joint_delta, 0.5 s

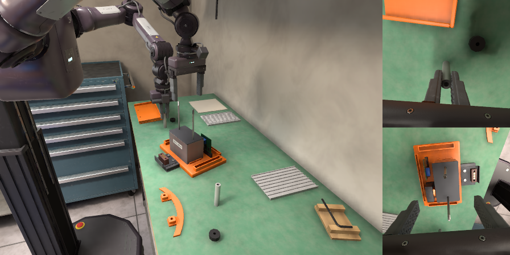R joints 122 20 -116 98 -72 28 50, 483 -69 1073, 0 0 -100, -91 -42 1, 86. L joints 100 43 -124 112 -62 -3 76, 417 194 882, 0 0 -100, 98 18 0, 13. Torso joints 771. Base. Camera 373 -787 1329, 15 87 -46, 99 -17 0

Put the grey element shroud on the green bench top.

R500504501503502496501500 L499500499500501499499519 B500500500
